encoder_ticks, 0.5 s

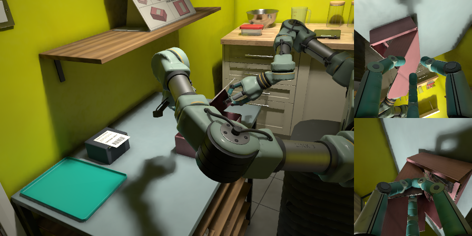R joints 115 35 -106 141 -164 100 117, 502 -106 929, 81 12 -57, -51 62 -60, 1, tips 0 -9 145, 6 0 146, -9 4 146. L joints 112 45 -89 88 -85 87 35, 556 152 1011, 20 -56 -80, 96 26 5, 35, tips 0 26 147, 22 -13 147, -22 -13 147. Torso joints 184. Base. Camera 159 848 1413, 46 -75 -48, -87 -48 -8
3356,2450,846,3652,178,3189,3377,1,0,-9,145,6,0,146,-9,4,146,3324,2559,1034,3052,1083,3037,2442,35,0,26,147,22,-13,147,-22,-13,147,184,0,0,2048

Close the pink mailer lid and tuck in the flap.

3355,2449,845,3650,179,3187,3376,0,0,-3,142,-6,-4,139,3,-2,139,3324,2381,1004,2849,1119,3163,2335,36,0,26,146,23,-13,147,-23,-13,146,184,0,0,2048
